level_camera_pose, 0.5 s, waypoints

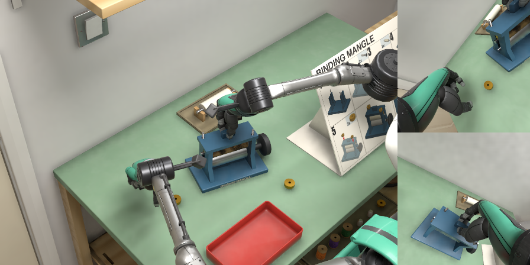R 78 1012 1037, 0 100 0, -39 0 92, 8, tips 16 34 124, 24 57 126, 8 57 125, -10 40 61, -21 40 55. L -103 1080 892, 0 100 0, 33 0 -94, 27, tips 15 -18 124, 15 -76 126, 7 -44 74, -10 -41 66, -22 -39 59. Base. Camera 1967, 0 70 71, 100 -1 0
R520753509500600500461500592008t500500500i500500500m500500500r500500500l500500500 L474770473500600500533500406027t500500500i500500500m500500500r500500500l500500500 B500500500

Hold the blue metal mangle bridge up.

R519750509500600500461500592000t504535482i496481492m498485492r500501497l500500497 Lm500500499
